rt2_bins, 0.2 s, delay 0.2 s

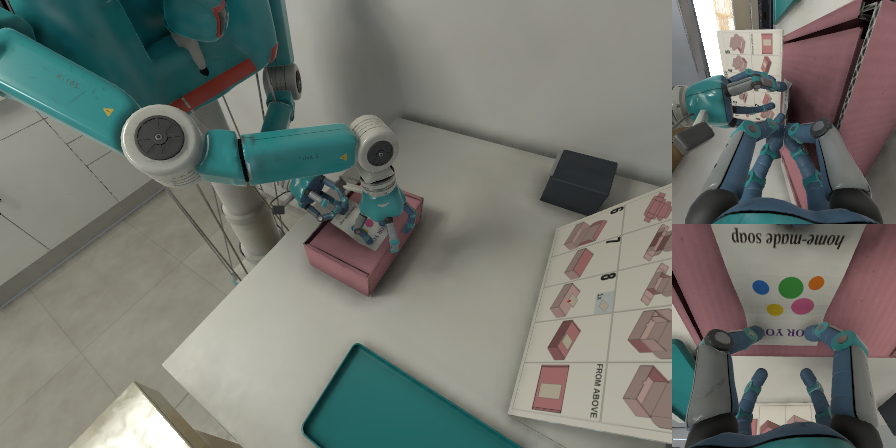R 523 0 92, 14 1 -99, 67 74 10, 61, tips 0 -38 123, 38 0 123, 0 37 123, -37 0 123. L 414 -2 102, 97 2 -26, -16 -75 -64, 0, tips 0 6 119, 6 0 119, 0 -6 119, -7 0 119. Base. Camera 720 -349 605, -45 47 -76, 80 59 -11

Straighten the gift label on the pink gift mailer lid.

0 128 128 127 129 129 127 130 128 128 128 128 128 128 128 128 128 128 128 128 128 128 128 128 128 128 255 128 128 128 128 128 128 128 128 128 128 128 128 128 128 128
